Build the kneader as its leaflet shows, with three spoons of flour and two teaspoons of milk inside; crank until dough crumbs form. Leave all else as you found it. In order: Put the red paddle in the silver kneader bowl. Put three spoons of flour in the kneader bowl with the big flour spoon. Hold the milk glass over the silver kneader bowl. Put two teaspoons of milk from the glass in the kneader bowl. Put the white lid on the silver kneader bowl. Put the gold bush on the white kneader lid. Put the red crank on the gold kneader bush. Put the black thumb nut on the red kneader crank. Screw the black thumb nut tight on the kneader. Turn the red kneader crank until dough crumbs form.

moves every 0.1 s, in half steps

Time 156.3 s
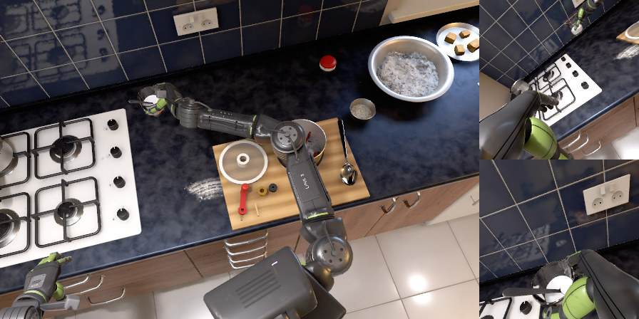C563 R414767439419558508510500599068t515507625i521593627m504587625r488587621l473590608e522737383 L379754294502600504524503403096t515512623i521394624m504394625r487393622l472396602e389746204

R500474438500470500500e533486506
R499482430500466500500e531488505
R499484427500464500500
R499484422500464500500
R496484422498464501500
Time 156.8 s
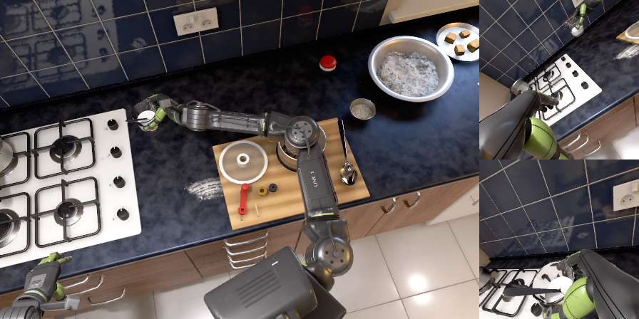C563 R413762420420558483479500598068t515507625i521593627m504587625r488587621l473590608e531733384 L379754294502600504524503403096t515512623i521394624m504394625r487393622l472396602e389746204

R496484422498464501500
R495482425501462502500e507492500
R495484425501462502500e500494500
R496488422500464500500t502526497i500496501m500486499
R495490420500464500500
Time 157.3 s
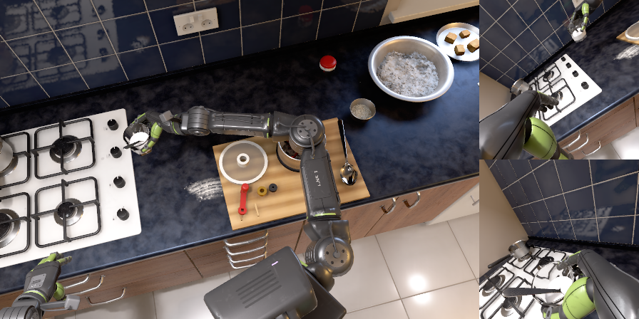C563 R410759398430557457447500585068t515507625i521594627m504587625r488587621l473590608e533732385 L379754294502600504524503403096t515512623i521394624m504394625r487393622l472396602e389746204

R493488421500464500500
R494486423500464500500
R496486429500466500500
R499490457500478500500
R502494486
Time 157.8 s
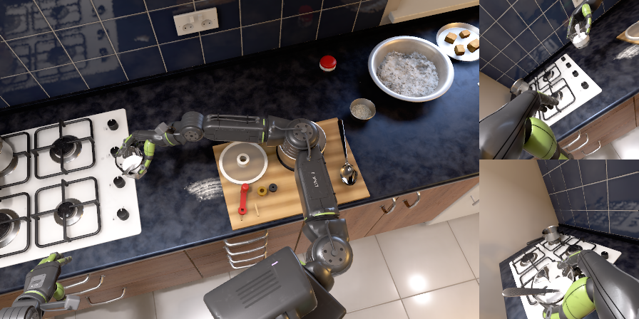C563 R408757378446558438425500566069t515507625i521596627m504587626r488587621l473590608e529738385 L379754294503600504524503403096t515512623i521394624m504394625r487393622l472396602e389746204

hold
hold
R503496500
hold
B500499498
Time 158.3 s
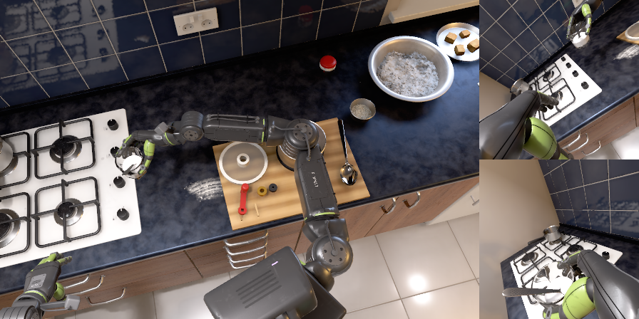C563 R408756379446558438424500566069t515507625i521596627m504587626r488587621l473590608e529738385 L379754294502600504524503403096t515512623i521394624m504394625r487393622l472396602e389746204

B498495490
B496489478
B493482465
B491476454
Rt503526497i499492501m500487498r500501500 B489471444
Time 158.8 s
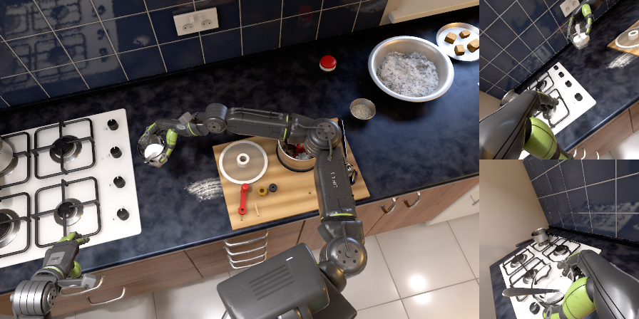C563 R428756391440558444432500573069t515507625i521596627m504587626r488587621l473590608e549738385 L390754310503600504514503401096t515512623i521394624m504394625r487393622l472396602e391746220

B487468436
B485465430
Ri500495501r500499500 B484463427
B484462425
B485463426
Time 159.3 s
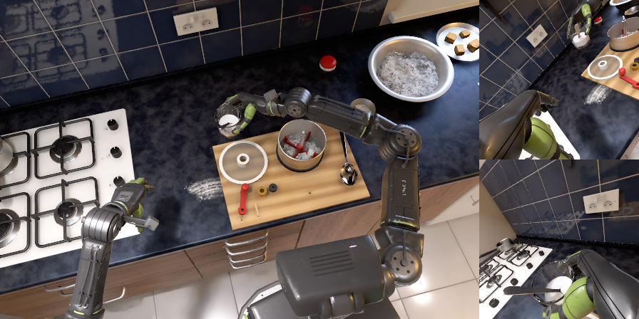C563 R485756415428558462453500588068t516508625i520595627m503587626r488587621l473590608e600738377 L427754346504600503487503401096t515512623i521394624m504394625r487393622l472396602e404746259

B485465430
B487468436
B489471443
R497496495 B491476453
B492482464
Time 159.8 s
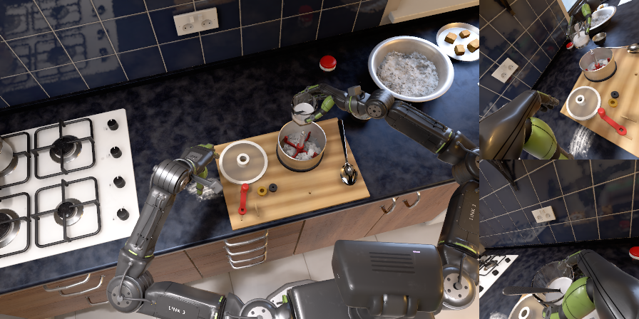C563 R540756422421557480475500597068t516508625i520595627m503587626r488587621l473590608e642738359 L467754369504600502465503406096t515512623i521394624m504394625r487393622l472396602e424746290

Rt501526497i501493501r500501500 B495488476
B498495489
hold
Rt501526497i501495501m501486498r500499500
hold
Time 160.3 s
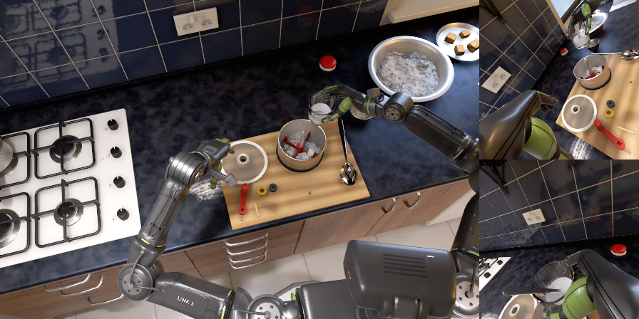C563 R548756422420558483479500598068t515508625i521594627m504587626r488588621l473590608e649738354 L474754372504600501461503408096t515512623i521394624m504394625r487393622l472396602e428746295

hold
hold
R505496497
hold
R500502497506500498500 L509498506491494491500t500497501i500501501m500501500r500504500l500502501
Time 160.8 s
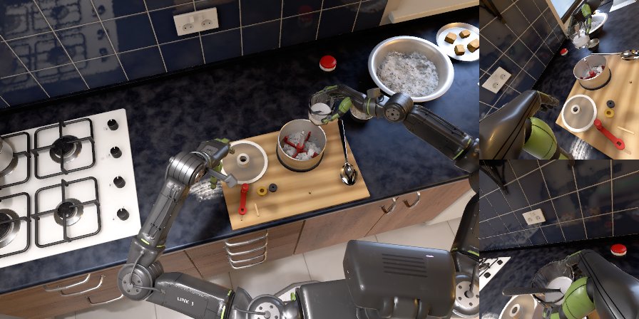C563 R549756422420558483479500598068t515508625i521594627m504587626r488587621l473590608e649738354 L474754372504600502461503408096t515512623i521394624m504394625r487393622l472396602e428746295

R503512493517500496500 L524494520473482473500t500488503i500506502m500504500
R507520493524502493500 L539492531459474460500t500495501i500506501m500505500r500505500l500503502
R510524493527502490500 L546494536454470457500t500497500m500505500r500504500
R509522491529500489500 L547498535452468461500t500499499i500504499m500505500r500505500l500506503
R506524488527500490500 L546502533450466464500t500497500i500504500m500505500r500505500l500503501
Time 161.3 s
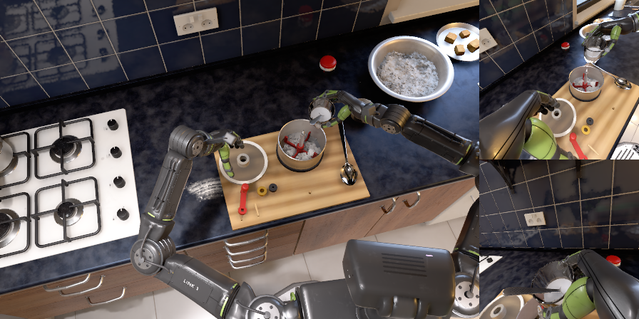C563 R550763421425566497479481596068t515508625i521594627m504587626r488587621l473590608e652737352 L485753379539587471480477405088t515504625i521402625m504400625r488401622l472400605e435746311

R503524488529500492500 L547504531448464468500t500496500i500505500m500505500r500505500l501507503
R502524486529500492500 L547508531446464472500t500495500i500505500m500505500r500505500l500503502
R502518489526500491500 L548512529447464477500i500504500m500505500r500505500l500507503
R504512492521500492500 L548514529446462480500t500496500i500505500m500505500r500505500l500502501e536498543
R501506492518500494500 L548516529444462484500t500491500i500505500m500510500r500505500l500505501
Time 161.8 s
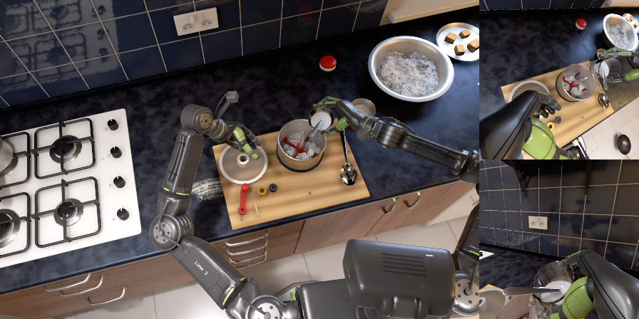C563 R551769419431571514477460589068t515508625i521594627m504587626r488587621l473590608e655744351 L499755387571552453500433426074t515498625i521410625m504408625r488409622l472410609e445746324

R500504490518500494500 L548516529443462486500t500496500i500505500m500505500r500505500l500504500
R500502493518500494500e503520498 L551518530443460489500t500490500i500505500m500510500r500510500l500505500
R500502493517500496500 L551520527441460493500t500491500i500506500m500502500r500507500l500505500
R499500491517500496500 L553522526442460497500t500499500i500503500m500503500r500503500l500504500
R499502491517500496500 L554522528443458499500t500497500i500505500m500505500r500505500l500506500
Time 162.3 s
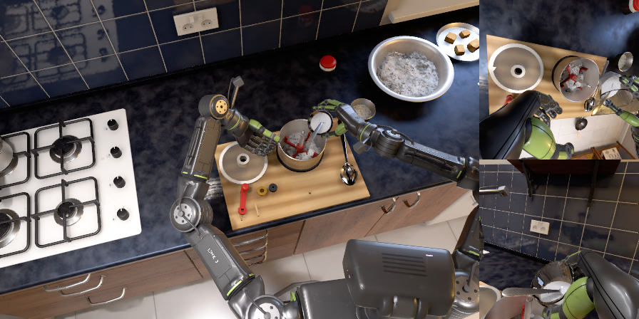C563 R550771418435571525474448581068t515508625i521594627m504587626r488587621l473590608e656751350 L514760396591522464513404475054t515486625i521418625m504418625r488419622l472417609e458747335

R500500493514500495500 L554524528444458501500t500490500i500512500m500512500r500511500l500506500
L554530528444458504500t500490500m500511500l500506500
R499496496503500500500 L545526522455464505500t500493499i500504500m500502500r500505500l500505500
L524512510478482504500t500498500i500502500m500502500r500502500l500504500
Lt500492498i500506499m500503499l500503500
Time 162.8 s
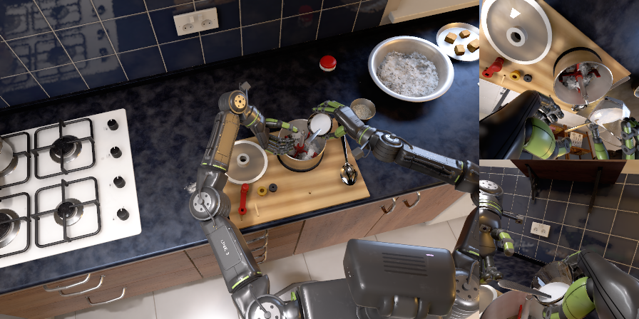C563 R550771418436571530474443578068t515508625i521594627m504587626r488587621l473590608e656754350 L527766404598514487517404522034t515477624i521428626m504428625r488429622l472426609e468749341

Lt500499500i500502500m500502500
Lt500493498i500504499m500502499
Lt500503501i500498501m500500501
Li500498500
L498498497m500499500
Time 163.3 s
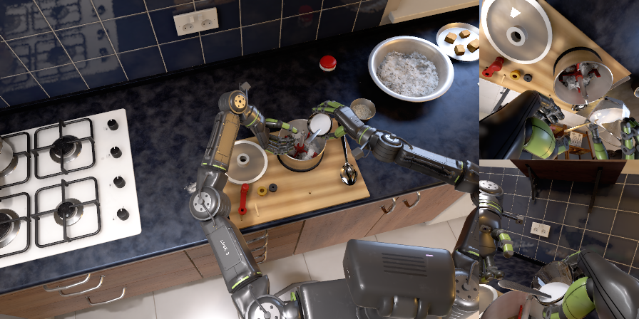C563 R550771418436571530474443578068t515508625i521594627m504587626r488587621l473590608e656754350 L527766404598514487517404522029t515475624i521431625m504430626r488430622l472427609e468749341

R499496498
hold
hold
hold
hold
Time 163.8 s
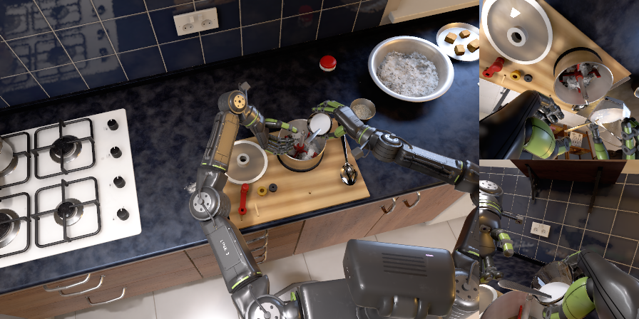C563 R550771418436571530474443578068t515508625i521594627m504587626r488587621l473590608e656753350 L526766404598514487517404522031t515476625i521430625m504430625r488430622l472427609e468749341

hold
hold
hold
hold
Rt500526497i500495501r500501500
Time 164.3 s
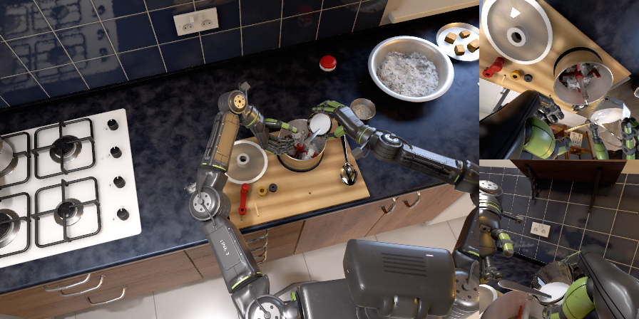C563 R550771418436571530474443578068t515508625i521594627m504587626r488587621l473590608e656753350 L526766404598514487517404522031t515476625i521430625m504430625r488430622l472427609e468749341

hold
hold
Rr500499500
hold
hold
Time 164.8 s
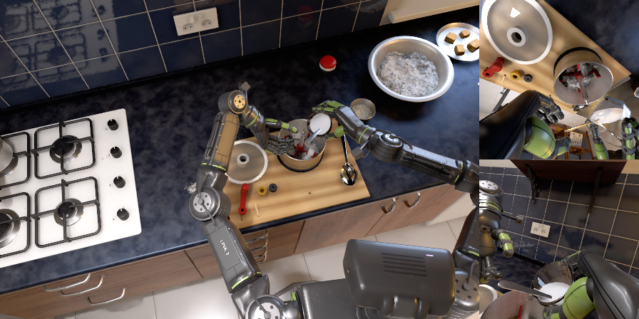C563 R550771418436571530474443578068t515508625i521595627m504587626r488587621l473590608e656753350 L526766404598514487517404522031t515476625i521430625m504430625r488430622l472427609e468749341

hold
hold
hold
hold
hold
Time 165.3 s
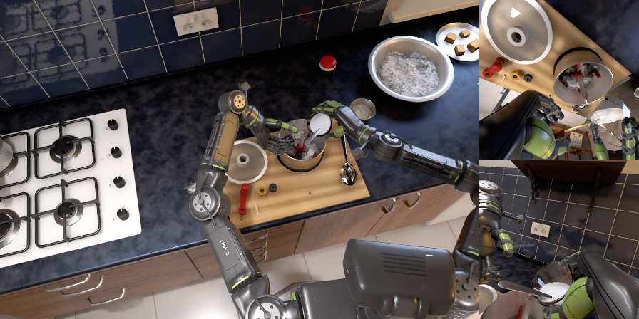C563 R550771418436571530474443578068t515508625i521595627m504587626r488587621l473590608e656753350 L526766404598514487517404522031t515476625i521430625m504430625r488430622l472427609e468749341

hold
hold
hold
hold
hold
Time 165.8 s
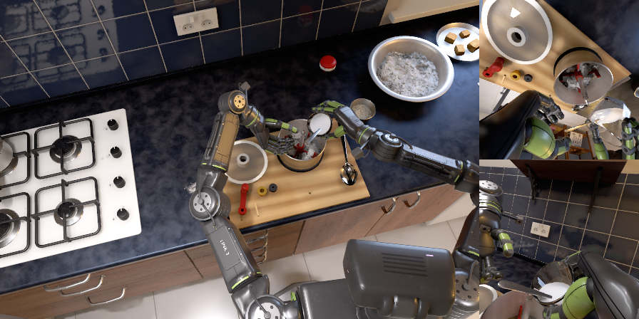C563 R550771418436571530474443578068t515508625i521595627m504587626r488587621l473590608e656753350 L526766404598514487517404522031t515476625i521430625m504430625r488430622l472427609e468749341

hold
hold
hold
hold
hold
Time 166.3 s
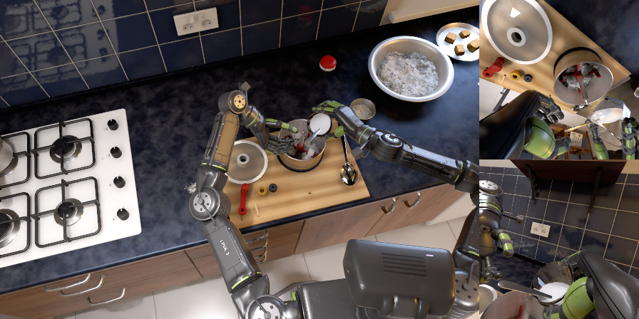C563 R550771418436571530474443578068t515508625i521595627m504587626r488587621l473590608e656753350 L526766404598514487517404522031t515476625i521430625m504430625r488430622l472427609e468749341

hold
hold
hold
hold
hold
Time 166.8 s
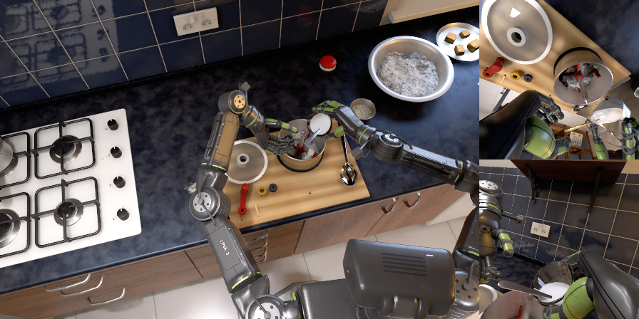C563 R550771418436571530474443578068t515508625i521595627m504587626r488587621l473590608e656753350 L526766404598514487517404522031t515476625i521430625m504430625r488430622l472427609e468749341

hold
hold
hold
hold
hold
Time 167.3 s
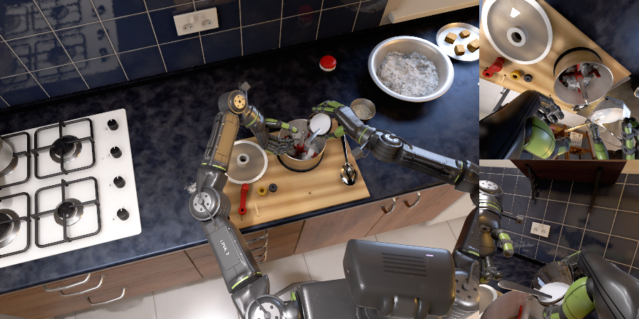C563 R550771418436571530474443578068t515508625i521595627m504587626r488587621l473590608e656753350 L526766404598514487517404522031t515476625i521430625m504430625r488430622l472427609e468749341

hold
hold
hold
hold
hold
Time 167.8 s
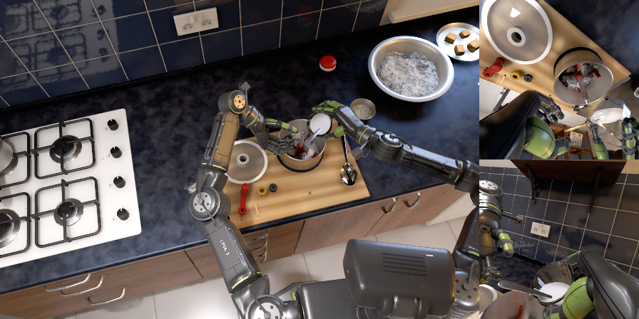C563 R550771418436571530474443578068t515508625i521595627m504587626r488587621l473590608e656753350 L526766404598514487517404522031t515476625i521430625m504430625r488430622l472427609e468749341

hold
hold
hold
hold
Rt501526497i499495501m501487499
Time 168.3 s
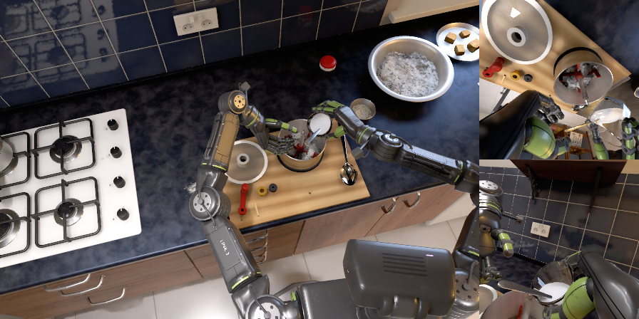C563 R550771418436571530474443578068t515508625i521595627m504587626r488587621l473590608e656753350 L526766404598514487517404522031t515476625i521430625m504430625r488430622l472427609e468749341

hold
hold
hold
hold
hold
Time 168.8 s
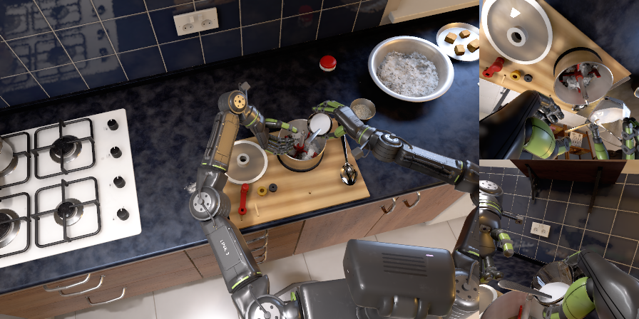C563 R550771418436571530474443578069t515508625i520596627m504587626r488587621l473590608e656753350 L526766404598514487517404522031t515476625i521430625m504430625r488430622l472427609e468749341

hold
hold
hold
hold
hold
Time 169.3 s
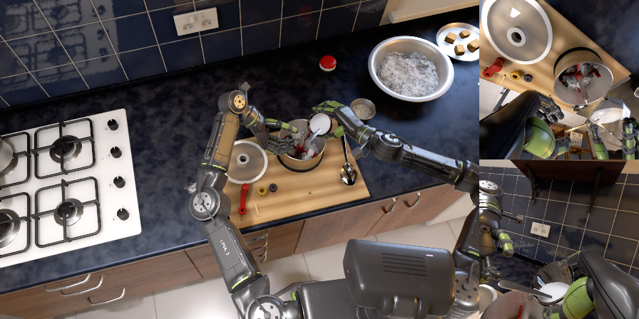C563 R550771418436571530474443578069t515508625i520596627m504587626r488587621l473590608e656753350 L526766404598514487517404522031t515476625i521430625m504430625r488430622l472427609e468749341

hold
hold
hold
hold
hold
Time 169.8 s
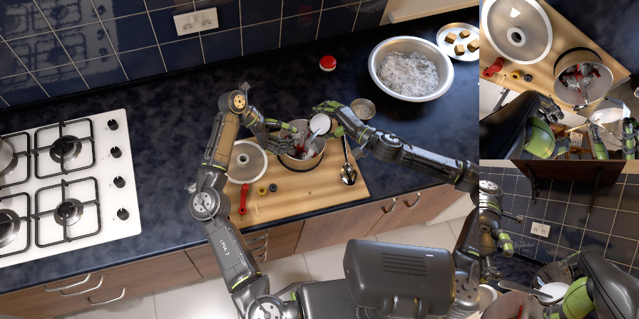C563 R550771418436571530474443578069t515508625i520596627m504587626r488587621l473590608e656753350 L526766404598514487517404522031t515476625i521430625m504430625r488430622l472427609e468749341

hold
hold
hold
Ri501494501m500486498
hold
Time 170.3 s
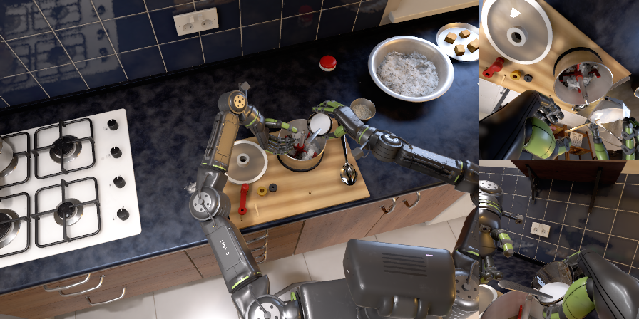C563 R550771418436571530474443578069t515508625i520595627m504587626r488587621l473590608e656753350 L526766404598514487517404522031t515476625i521430625m504430625r488430622l472427609e468749341

hold
hold
hold
hold
hold
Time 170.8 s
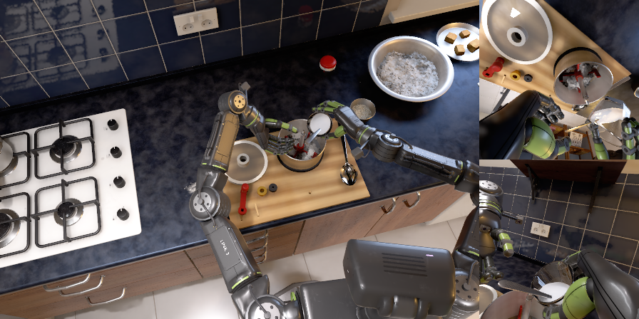C563 R550771418436571530474443578068t515508625i521594627m504587626r488587621l473590608e656753350 L526766404598514487517404522031t515476625i521430625m504430625r488430622l472427609e468749341

R499498498500494500500 L503500498
R498498501500490500500 L506500498497502500500m500501500
R500496503500488500500 L506502498497504500500
R500496503500486500500 L508502497499504498500
R500496503500486500500 L508502497499504498500
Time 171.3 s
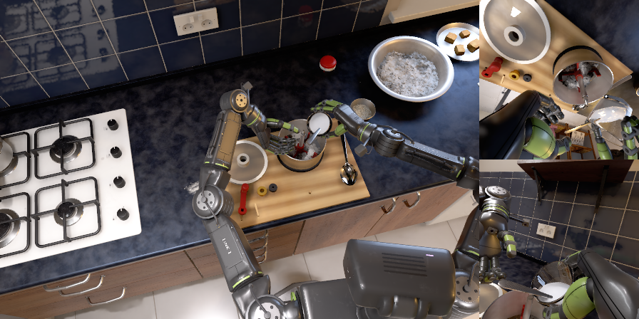C563 R550772419433571523466443575068t515508625i521594627m504587626r488587621l473590608e656749350 L528767404598514484517404523031t515476625i521430625m504431625r488430622l472427609e470749342

R500496503500488500500 L506502498497504500500t500499499i500499500m500499500l500501500
R498496504501488502500 L508500497t500499500i500501500m500500501
R498496504501486502500 L509500499499502498500
R497496502500486500500 L508502497499504498500m500501500
R500494503500488500500 L506502498497504500500
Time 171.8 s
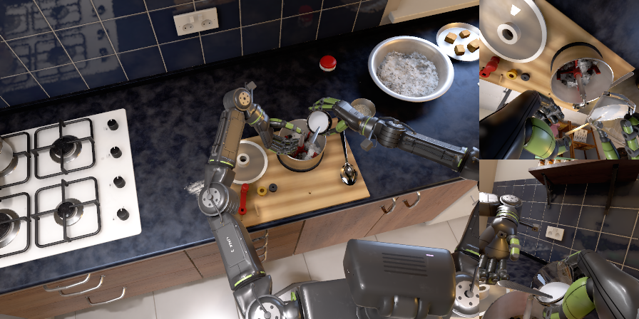C563 R549772420430570515458443570068t515508625i521594627m504587626r488587621l473590608e653738352 L530768404597512481517405525030t515475624i521431625m504431626r488430622l472428609e474749344

R500496500
L502498496
hold
hold
hold
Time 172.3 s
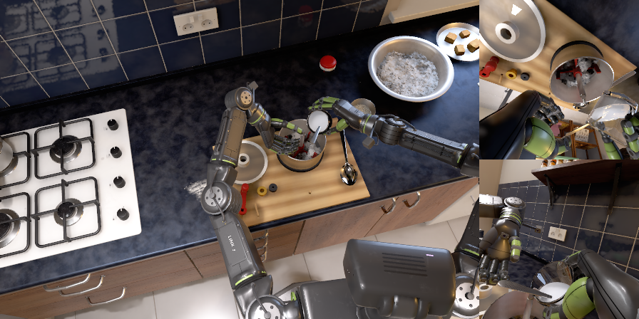C563 R549771420430570513456443569068t515508625i521594627m504587626r488587621l473590608e652735352 L531768404597512480517405525029t515475625i521431625m504431625r488430622l472428609e475748345

hold
hold
R499496496
hold
hold
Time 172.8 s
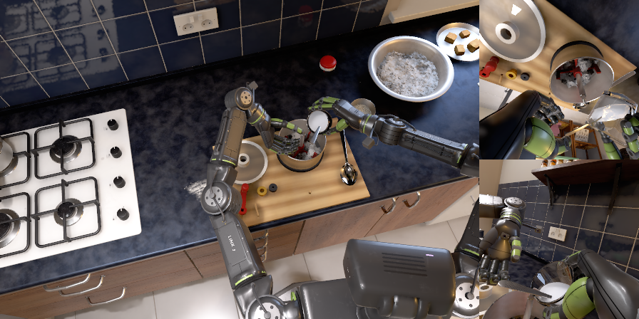C563 R549771420430570513456443569068t515508625i521594627m504587626r488587621l473590608e652735352 L530768404597512480517405525029t515475625i521431625m504431625r488430622l472428609e475748345

hold
hold
hold
hold
hold
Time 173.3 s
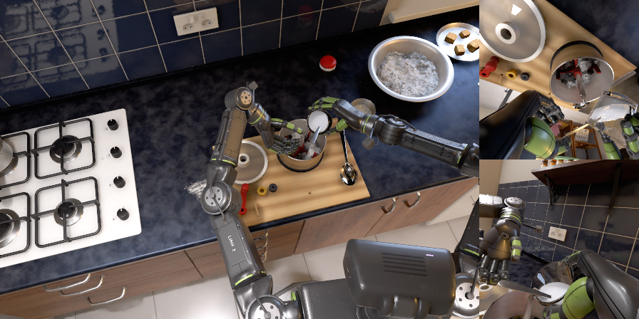C563 R549771420430570513456443569068t515508625i521594627m504587626r488587621l473590608e652735352 L530768404597512480517405525029t515475625i521431625m504431625r488430622l472428609e475748345

hold
hold
hold
hold
L511502495t500497499r500503500l500503500
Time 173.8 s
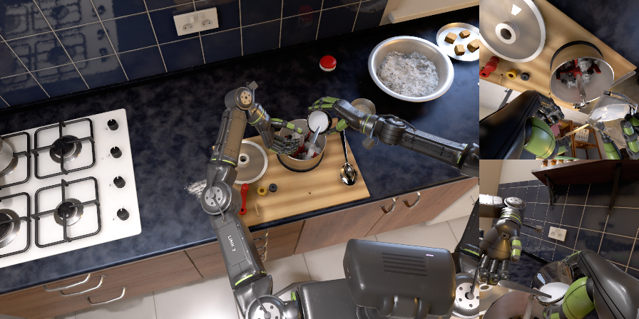C563 R549771420430570513456443569068t515508625i521594627m504587626r488587621l473590608e652735352 L530768404597512480517405525029t515475625i521431625m504431625r488430622l472428609e475748345

L524504493502502499500t500491498i500503499m500502499r500504500
L529504492t500496499i500501500m500501500
L526502491t501489497i500506499m500503499e507502503
L523502491t502481494i500510498m500506499e504498502
L519500492t499504502i500501501m500501501
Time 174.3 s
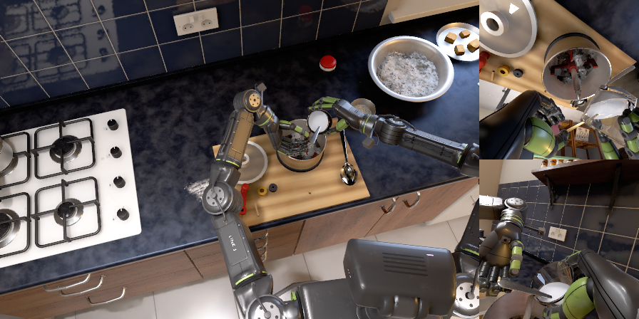C563 R549771420430570513456443569068t515508625i521594627m504587626r488587621l473590608e652735352 L537769403597512479517405525010t516461621i521438624m504435624r488434622l472431609e476749345

L517500493t499503501i500500501m500501500
L519500492t499514504i500495502m500498501
L513500493
Li500498500
hold
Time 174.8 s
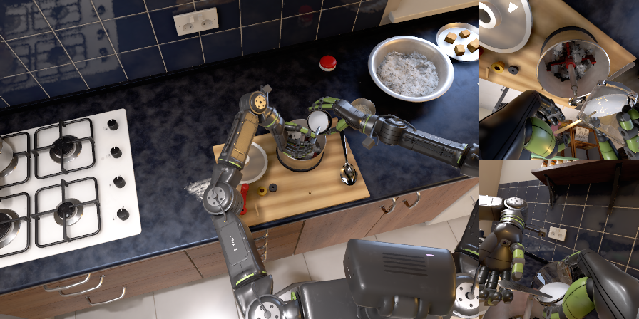C563 R549771420430570513456443569068t515508625i521594627m504587626r488587621l473590608e652735352 L541770402597512479517405525022t515472624i521435626m504434625r488434622l472431609e476750345

hold
hold
hold
hold
hold
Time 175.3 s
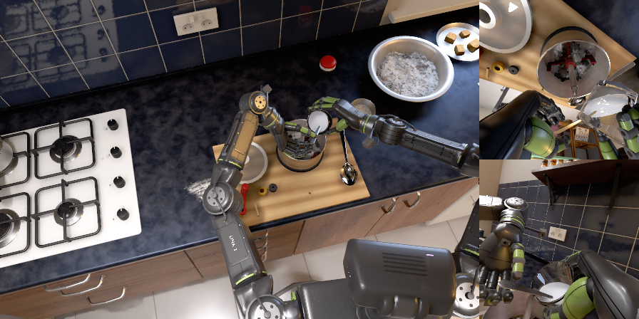C563 R549771420430570513456443569068t515508625i521594627m504587626r488587621l473590608e652735352 L541770402597512479517405525023t515472625i521434625m504434625r488434622l472431609e476750345

hold
hold
hold
hold
hold
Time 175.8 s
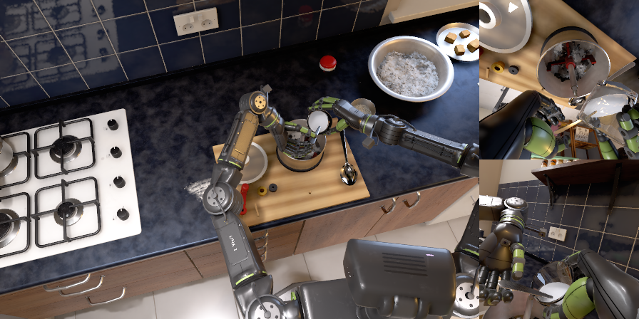C563 R549771420430570513456443569068t515508625i521594627m504587626r488587621l473590608e652735352 L541770402597512479517405525023t515472625i521434625m504434625r488434622l472431609e476750345

hold
hold
hold
Rt500526497i501497501
hold
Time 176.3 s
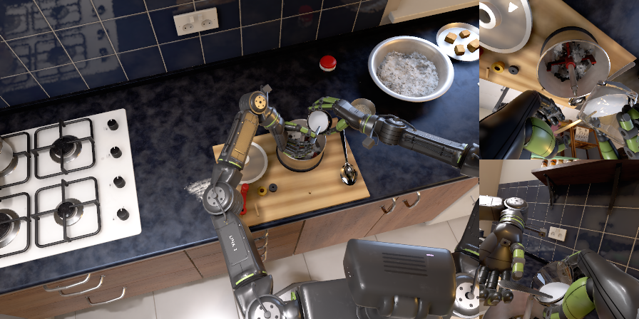C563 R549771420430570513456443569069t515508625i521595627m504587626r488587621l473590608e652735352 L541770402597512479517405525023t515472625i521434625m504434625r488434622l472431609e476750345

hold
hold
hold
hold
hold
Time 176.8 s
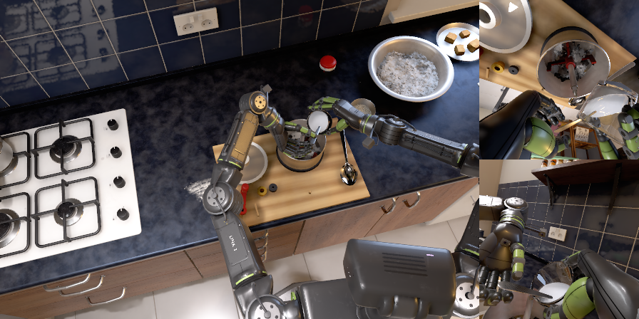C563 R549771420430570513456443569070t514507625i521597627m504587626r488587621l473590608e652735352 L541770402597512479517405525023t515472625i521434625m504434625r488434622l472431609e476750345

hold
hold
Rt502526497m500487498
hold
hold
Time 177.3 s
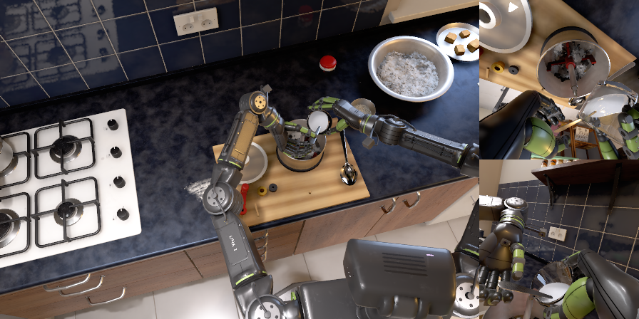C563 R549771420430570513456443569070t515507625i521597627m504587626r488587621l473590608e652735352 L541770402597512479517405525023t515472625i521434625m504434625r488434622l472431609e476750345

hold
hold
hold
hold
hold
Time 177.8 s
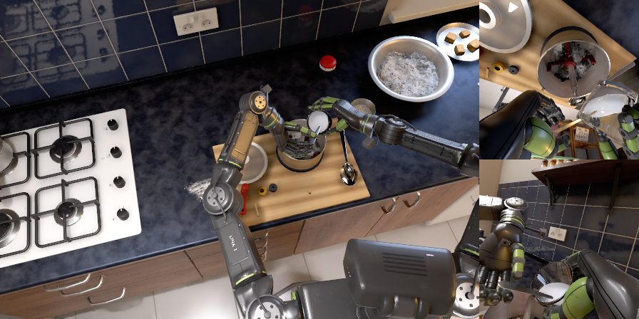C563 R549771420430570513456443569070t515507625i521597627m504587626r488587621l473590608e652735352 L541770402597512479517405525023t515472625i521434625m504434625r488434622l472431609e476750345

hold
hold
hold
hold
hold
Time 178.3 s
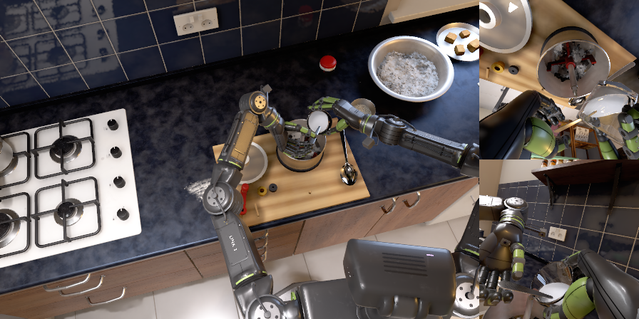C563 R549771420430570513456443569070t515507625i521597627m504587626r488587621l473590608e652735352 L541770402597512479517405525023t515472625i521434625m504434625r488434622l472431609e476750345

hold
hold
hold
hold
Rt502526497i499493501r500501500
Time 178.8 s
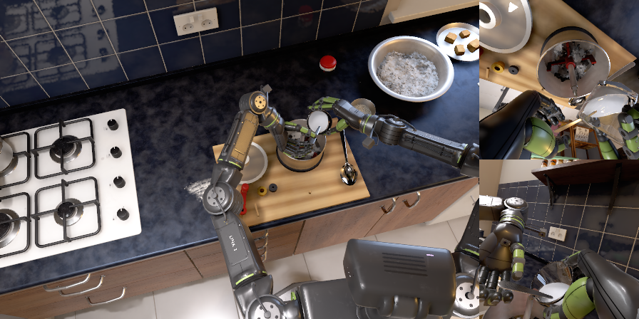C563 R549771420430570513456443569070t515507625i521597627m504587626r488587621l473590608e652735352 L541770402597512479517405525023t515472625i521434625m504434625r488434622l472431609e476750345

Lt500494500i500504500m500505500r500505500l500505500
L500496497
Ri500496501m501486498r500499500 L500496500t500494500i500505500m500505500r500505500l500505500
Lt500495500i500505500m500505500r500505500l501505500
Lt500495500i500505500m500505500r500505500l501505500
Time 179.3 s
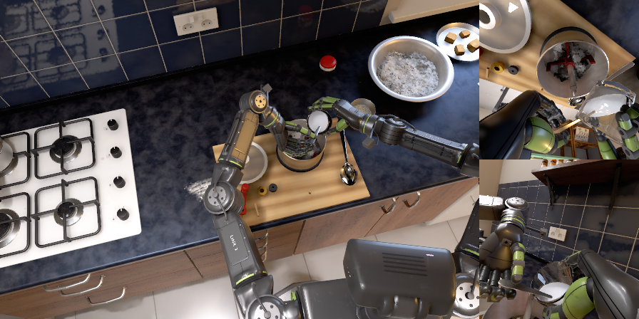C563 R549771420430570513456443569069t516508625i520596627m504587626r488587621l473590608e652735352 L541770402597512479517405525010t516465625i521440625m504440626r488440622l472438609e477750345

L499498496t499495500i500505500m500505500r500505500l500505500
Lt499495500i500505500m500506500r500505500l500505500
Lt500495500i500505500m500506500r500505500l500505500
Lt500497499i500503500m500501499r500506500l500506500
Lt501491497i500502499m500501498
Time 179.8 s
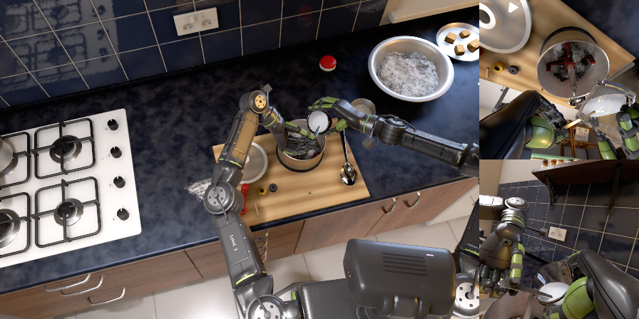C563 R549771420430570513456443569069t516508625i520596627m504587626r488587621l473590608e652735352 L541770402597512479517405525000t515461625i521447626m504446626r488448622l472446609e477750345

Lt502485494i500505497m500503497
Lt502482492i499507496m500505497
Rt500526497m500487498r500501500 Lt502484493m500506497
Li499508497m500507497l500501500
Lt502485494
